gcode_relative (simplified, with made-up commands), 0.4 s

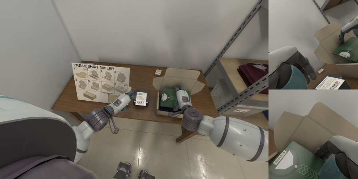R 577 -126 111, 48 8 -87, 86 14 49, 119, tips 22 -21 148, 30 129 153, 6 128 155. L 419 160 148, 55 -18 -82, -77 26 -58, 37, tips 21 -29 153, 30 -87 154, 6 -87 155. Base. Camera 101 25 756, 56 20 -80, 33 -94 0

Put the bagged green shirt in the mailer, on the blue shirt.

T1 G91 G1 X0.2 Y0.4 Z-14.9 A0.0 B0.0 C0.0 S117.2
T1 M100 (thumb) 2.8 -20.0 -3.3
T1 M100 (index) 0.9 26.2 -5.7
T1 M100 (middle) -0.2 19.2 -1.2
T2 G91 G1 X0.0 Y0.0 Z0.0 A0.0 B0.0 C0.0 S37.4
